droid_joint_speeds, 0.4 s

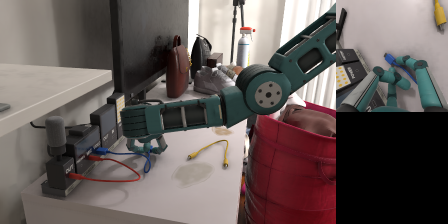R joints 15 42 40 -75 -93 -82, 507 -313 26, -20 -54 -82, 28 77 -58, 29, tips 0 29 107, 17 10 152, -17 10 152. Torso joints 617. Base. Camera 688 456 405, -28 -90 -33, -96 30 0

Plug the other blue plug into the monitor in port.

[0.01, 0.10, -0.31, 0.00, 0.07, 0.20, 0.80, 0.000, 0.000, 0.000, 0.000, 0.000, 0.000, 0.000, 0.000, 0.000, 0.000, 0.000, 0.000, 0.000]
